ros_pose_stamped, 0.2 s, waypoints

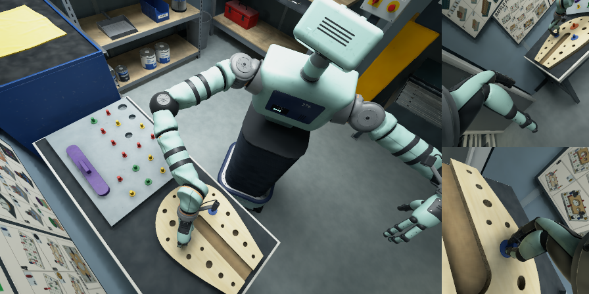R 653 -191 47, 0 0 -100, 100 8 0, 4, tips 13 29 104, 18 46 105, 4 45 105. L 459 307 322, 0 0 -100, -91 42 0, 81, tips 13 10 103, 18 -89 104, 3 -90 105. Base. Camera 743 -134 794, -54 -8 -84, -34 93 13
right_pose: {position: {x: 0.6526, y: -0.1912, z: 0.0466}, orientation: {x: 0.677, y: 0.736, z: -0.002, w: 0.001}}
right_gripper: {position: 0.0042}
right_thumb: {thumb_x: 0.0128, thumb_y: 0.0288, thumb_z: 0.1040}
right_index: {index_x: 0.0182, index_y: 0.0459, index_z: 0.1049}
right_middle: {middle_x: 0.0036, middle_y: 0.0452, middle_z: 0.1050}
left_pose: {position: {x: 0.4589, y: 0.3067, z: 0.3221}, orientation: {x: 0.538, y: -0.843, z: 0.000, w: 0.001}}
left_gripper: {position: 0.0806}
left_thumb: {thumb_x: 0.0127, thumb_y: 0.0103, thumb_z: 0.1033}
left_index: {index_x: 0.0178, index_y: -0.0890, index_z: 0.1043}
left_middle: {middle_x: 0.0034, middle_y: -0.0895, middle_z: 0.1052}
base: {forward: 0.0000, left: 0.0000, turn_left: 0.000}

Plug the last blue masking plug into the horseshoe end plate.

right_pose: {position: {x: 0.6531, y: -0.1921, z: 0.0460}, orientation: {x: 0.677, y: 0.736, z: -0.002, w: 0.001}}
right_gripper: {position: 0.0000}
right_thumb: {thumb_x: 0.0120, thumb_y: 0.0364, thumb_z: 0.1014}
right_index: {index_x: 0.0176, index_y: 0.0439, index_z: 0.1042}
right_middle: {middle_x: 0.0038, middle_y: 0.0423, middle_z: 0.1035}
left_pose: {position: {x: 0.4591, y: 0.3064, z: 0.3222}, orientation: {x: 0.538, y: -0.843, z: 0.000, w: 0.001}}
